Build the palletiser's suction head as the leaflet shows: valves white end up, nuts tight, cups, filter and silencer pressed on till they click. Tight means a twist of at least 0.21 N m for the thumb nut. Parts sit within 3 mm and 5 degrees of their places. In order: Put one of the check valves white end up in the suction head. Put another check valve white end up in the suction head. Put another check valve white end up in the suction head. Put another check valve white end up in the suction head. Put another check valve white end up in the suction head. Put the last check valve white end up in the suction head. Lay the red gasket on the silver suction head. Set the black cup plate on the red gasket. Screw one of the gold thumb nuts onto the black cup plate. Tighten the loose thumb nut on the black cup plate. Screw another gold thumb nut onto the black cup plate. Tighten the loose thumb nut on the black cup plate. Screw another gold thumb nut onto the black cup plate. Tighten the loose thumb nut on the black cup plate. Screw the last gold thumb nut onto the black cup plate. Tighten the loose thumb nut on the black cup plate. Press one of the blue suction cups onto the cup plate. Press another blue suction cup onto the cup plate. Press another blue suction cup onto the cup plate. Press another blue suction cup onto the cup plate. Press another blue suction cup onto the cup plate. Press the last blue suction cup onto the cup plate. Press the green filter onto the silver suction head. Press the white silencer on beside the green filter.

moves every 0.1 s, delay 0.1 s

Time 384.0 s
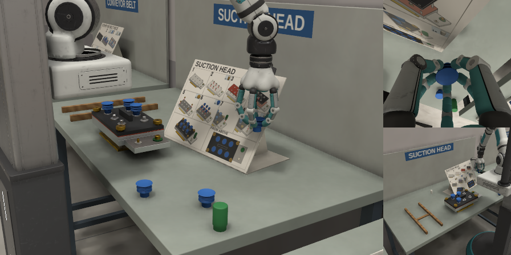C518 R549591541500600500511500401033t500476646i524492647m515520646r485520646l475492647e484450538

B490517500
Ri492503497r504496498 B486526500
B482534500
B478540501
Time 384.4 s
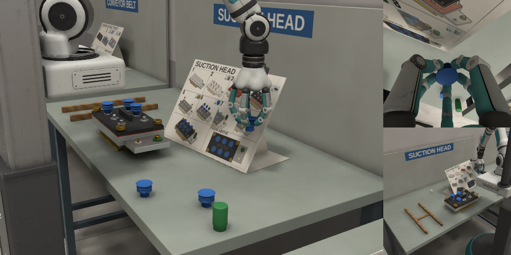C518 R540591546500600500511501401033t500476646i523492647m515520646r485521647l475492647e473449544

B475544501
B474546500
B474547500
B474546501
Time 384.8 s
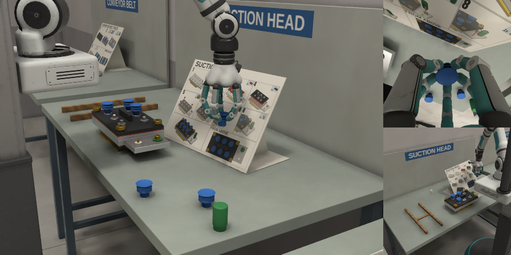C518 R523590556500600500511500401034t500476646i523492647m515520646r485521647l474492647e458449552

B475543501
B478539500
B482533500
B486526500
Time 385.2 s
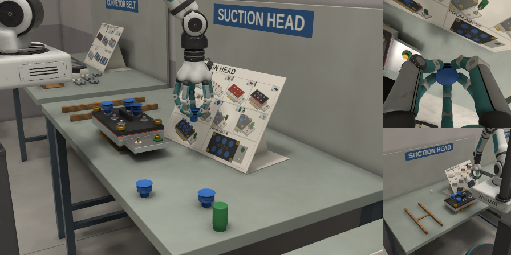C518 R503590567500600500511500401034t500476646i523492647m515520646r485521647l474492647e439450563

R501500498500500500500 B491517500
B496508500
hold
hold
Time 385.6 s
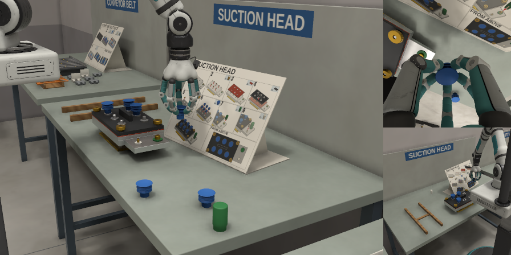C518 R495590571500600500511500401034t500476646i523492647m515520646r485521647l474492647e431450568

hold
hold
R489498506
R479497513i492503496m497496498r504494497l505502497
